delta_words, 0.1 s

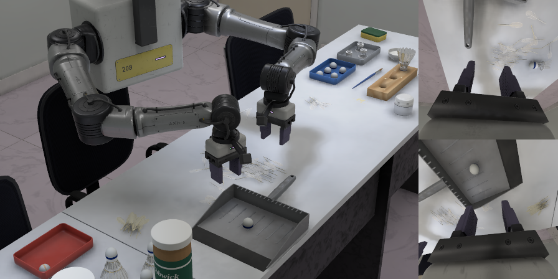R 25 948 1493, 0 100 0, -79 0 -61, 50. L 165 938 1663, 0 100 0, -80 0 60, 50. Base. Camera 1870, -1 49 87, 100 2 0

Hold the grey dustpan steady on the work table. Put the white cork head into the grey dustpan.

done
